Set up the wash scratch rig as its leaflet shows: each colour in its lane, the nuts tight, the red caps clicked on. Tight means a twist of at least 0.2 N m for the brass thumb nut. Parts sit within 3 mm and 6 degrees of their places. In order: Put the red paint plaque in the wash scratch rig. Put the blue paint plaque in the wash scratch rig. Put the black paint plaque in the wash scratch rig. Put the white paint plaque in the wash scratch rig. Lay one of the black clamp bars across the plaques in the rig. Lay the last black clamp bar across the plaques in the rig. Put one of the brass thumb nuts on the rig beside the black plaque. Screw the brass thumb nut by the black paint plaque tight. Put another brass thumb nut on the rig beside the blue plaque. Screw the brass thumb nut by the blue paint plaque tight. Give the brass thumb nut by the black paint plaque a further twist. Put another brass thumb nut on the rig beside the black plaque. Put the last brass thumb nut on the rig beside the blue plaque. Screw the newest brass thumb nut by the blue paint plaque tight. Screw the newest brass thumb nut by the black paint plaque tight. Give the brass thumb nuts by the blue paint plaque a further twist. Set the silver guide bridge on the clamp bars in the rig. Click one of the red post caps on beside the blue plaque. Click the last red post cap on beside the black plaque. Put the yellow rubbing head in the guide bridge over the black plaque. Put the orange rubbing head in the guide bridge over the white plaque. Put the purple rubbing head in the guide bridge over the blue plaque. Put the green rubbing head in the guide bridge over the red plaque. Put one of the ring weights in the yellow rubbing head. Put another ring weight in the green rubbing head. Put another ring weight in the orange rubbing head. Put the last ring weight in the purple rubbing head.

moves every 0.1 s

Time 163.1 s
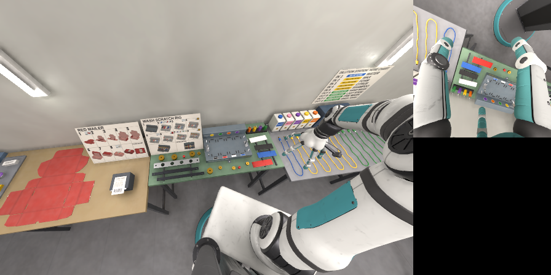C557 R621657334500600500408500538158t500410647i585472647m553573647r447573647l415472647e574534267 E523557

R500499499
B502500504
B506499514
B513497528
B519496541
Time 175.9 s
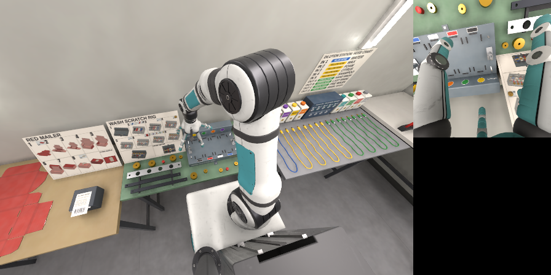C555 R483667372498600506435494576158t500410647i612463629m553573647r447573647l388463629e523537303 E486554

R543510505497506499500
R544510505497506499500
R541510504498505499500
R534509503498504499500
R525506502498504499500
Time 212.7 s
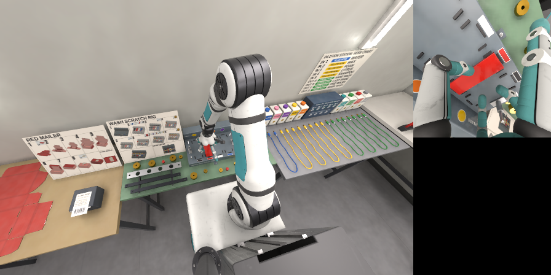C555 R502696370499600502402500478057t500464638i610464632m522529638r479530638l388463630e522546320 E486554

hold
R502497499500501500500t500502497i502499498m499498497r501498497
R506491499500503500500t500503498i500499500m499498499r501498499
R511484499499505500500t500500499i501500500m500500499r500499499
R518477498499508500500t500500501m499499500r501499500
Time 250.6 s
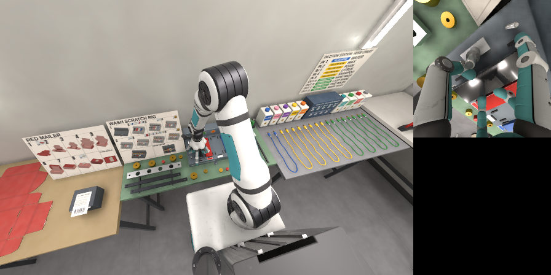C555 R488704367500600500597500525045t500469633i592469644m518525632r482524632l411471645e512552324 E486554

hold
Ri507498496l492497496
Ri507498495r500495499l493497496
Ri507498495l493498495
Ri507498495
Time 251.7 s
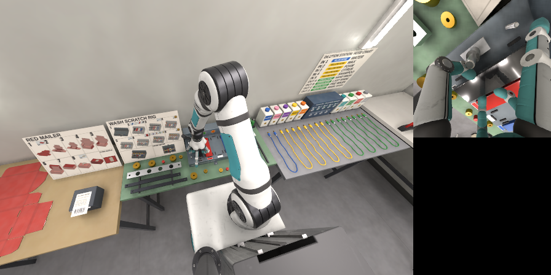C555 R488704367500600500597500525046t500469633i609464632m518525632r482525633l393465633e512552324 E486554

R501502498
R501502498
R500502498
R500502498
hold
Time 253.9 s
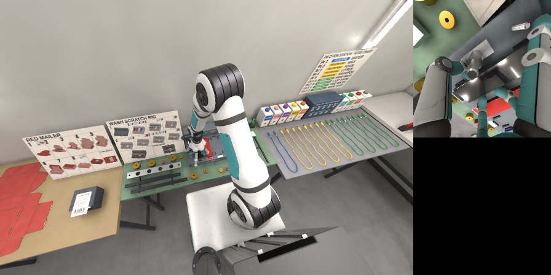C555 R487707366500600500597500525046t500469632i612463630m519525632r483525633l389464629e510554325 E486554

hold
R502499500
R501500500
hold
R501500499
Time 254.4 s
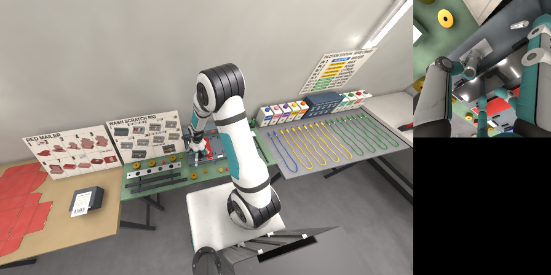C555 R488707366500600500597500525046t500469632i612463630m519525632r483525633l389464629e511554326 E486554

R501500499
R501500499
R501501499
hold
R501499499i502499498
Rr500496499
Ri502499498
Ri502499498
Ri502500498
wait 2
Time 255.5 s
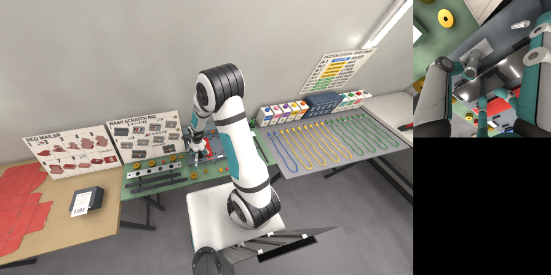C555 R487707366500600500597500525046t500469632i614462628m519525632r483526633l389464629e510554326 E486554

R501499500
hold
R501500501
hold
hold
hold
R501500500
hold
hold
hold
hold
R501499500
hold
hold
R501500500
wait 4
R501499500t500505498m500496499r500498500
Rt500501500i501500500m500499500r500499500
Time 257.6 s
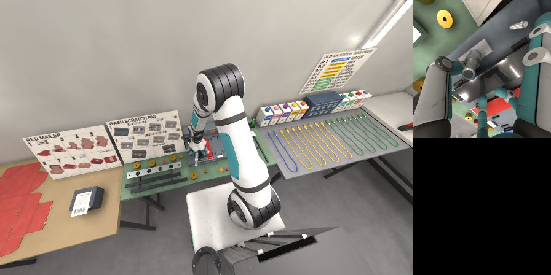C555 R487707366500600500597500525046t500469632i614462628m519525633r483526633l389464629e510554326 E486554

R501498500t500500501m500501500r500501500
R501497500t500499501m501501500
R501496500t500499501i500500501m501501501r499501499
R501495499t500499502i498500502m502501502r499501501
R501494499t500499502i498500502m502501504r498502502
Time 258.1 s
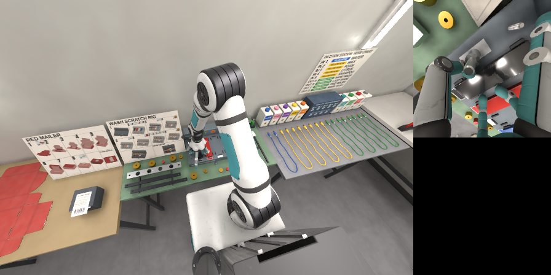C555 R487706366500600500597500525051t500467635i613462629m520527634r482528634l389464629e511553325 E486554

R501493499t500498502i500500501r498502503
R501489499t500499500i502500499r498501503l499500500
R501485499l500500501
R501481498r499500501l500500501
R500479499l499500500
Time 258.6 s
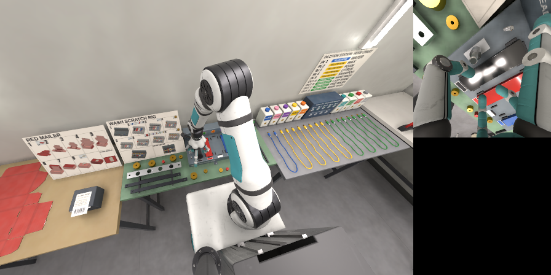C555 R487700366500600500597500525054t500466635i613463629m521528637r480529637l388463629e513549321 E486554

R501478499t500499501m500501499
R502481500
R502488500
hold
Ri501500499
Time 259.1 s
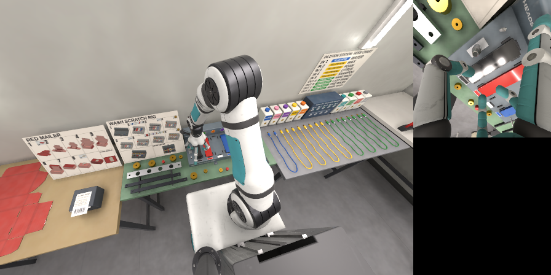C555 R487692367500600500597500525055t500465636i612463630m521529636r480529637l388463630e516545316 E486554

hold
R502498500t500501499m499499499r500499498
R507494501500498500500t500502499i500500499m498498499r501498499l500500499
R513489502500496500500t500501499i501500499m499499499r500499499
R521486504500493500500i503499498l499500498
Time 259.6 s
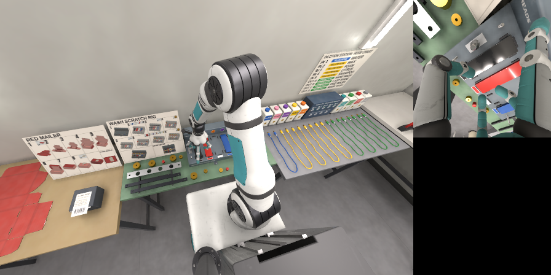C555 R491689367500600500596500529052t500467635i610464632m520528635r480528636l390464632e518544315 E486554

R528486506500490500500i503499498r500500499l498499498
R534490508500486500500l498499498
R537494512500484500500i501500499
R538496514500483500500l496499496
R538497515501482500500
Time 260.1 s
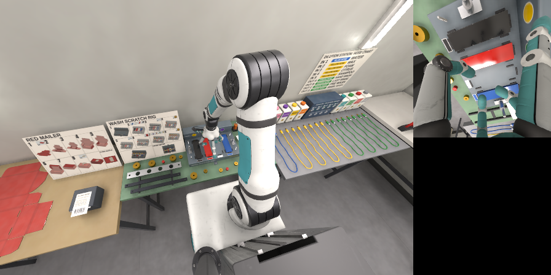C555 R509685374499600500584501554052t500466635i611464631m520528635r480528635l391464632e527542315 E486554

R538499515501482499500i502499498l496499496
R538500516500482499500i503499497
R538500515500483500500
R538499514500483500500i501500499
R540500513500482499500i501500499
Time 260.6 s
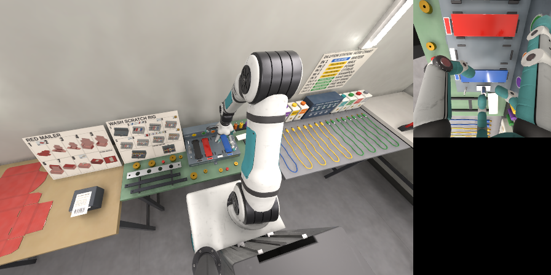C555 R530685382499600500561501579052t500466635i611464630m520528635r480528635l390464632e535543319 E486554

R540501514501482499500
R540501513501482500500i502499498
R539500513500482500500
R539500513500483499500
R539500513500483499500i501500499
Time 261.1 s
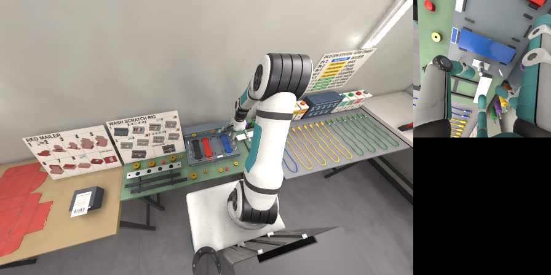C555 R551686390500600500532500595052t500466635i613463629m520528635r480528635l390464632e544546324 E486554

R539500514500482499500
R537500514500482500500
R535499515501483500500
R534499515501483499500i502499498
R534500516500482499500
